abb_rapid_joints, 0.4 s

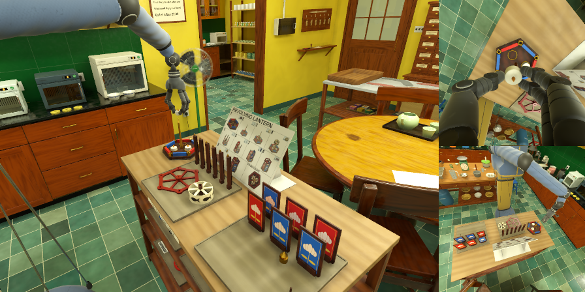R joints 97 -7 -124 53 -69 27 -147, 916 130 229, -5 -5 -100, 48 -87 2, 27, tips 0 -25 176, 15 26 178, -15 24 178. Torso joints 900. Base. Camera 307 -1088 679, 52 72 -45, 80 -60 -5
MoveAbsJ [96.6,-7.3,-123.8,53.0,-69.2,26.8,-146.7], vmax, fine, tool0;
g_MoveTo 27.5;
Set_thumb [0.0,-25.0,176.2];
Set_index [15.2,25.7,177.9];
Set_middle [-15.2,24.2,177.7];
Set_torso [900.3];
Set_base [0.0,0.0,0.0];

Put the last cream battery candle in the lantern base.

MoveAbsJ [87.5,-9.4,-125.9,45.6,-65.0,22.7,-149.1], vmax, fine, tool0;
g_MoveTo 12.6;
Set_thumb [0.0,-21.3,175.3];
Set_index [15.2,23.6,177.7];
Set_middle [-15.2,22.1,177.1];
Set_torso [901.2];
Set_base [0.0,0.1,0.0];
